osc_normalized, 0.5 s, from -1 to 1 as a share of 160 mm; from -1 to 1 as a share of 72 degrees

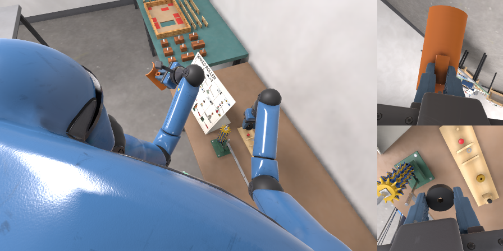R 549 -34 1030, 2 0 -100, 52 -86 1, 40. L 470 408 1200, 14 82 -56, -95 -6 -32, 17. Base. Camera 85 32 1747, 39 23 -89, 51 -86 0

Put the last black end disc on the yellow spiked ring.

[-0.229, 0.471, 0.086, -0.004, 0.008, 0.046, 0.27, 0.000, 0.000, 0.000, 0.000, 0.000, 0.000, 0.79, 0.000, 0.000, 0.000]
